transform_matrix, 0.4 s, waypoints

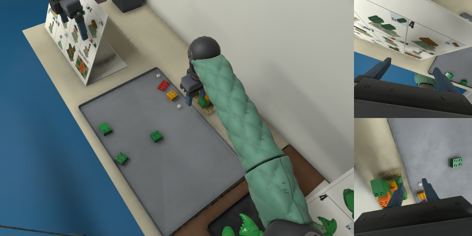R 821 17 895, 0 0 -100, -99 17 0, 46. L 671 465 997, 0 0 -100, 0 -100 0, 110. Camera 383 -284 1594, 41 35 -84, 71 -70 5
right matrix: -0.170 -0.985 0.004 0.821 -0.985 0.170 0.001 0.017 -0.002 -0.004 -1.000 0.895; gripper: 0.046
left matrix: 1.000 0.000 -0.002 0.671 0.000 -1.000 -0.002 0.465 -0.002 0.002 -1.000 0.997; gripper: 0.110

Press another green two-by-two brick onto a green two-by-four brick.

right matrix: -0.179 -0.984 0.003 0.663 -0.984 0.179 0.000 0.041 -0.001 -0.003 -1.000 0.839
left matrix: 1.000 0.000 -0.003 0.671 0.000 -1.000 -0.002 0.465 -0.003 0.002 -1.000 0.996
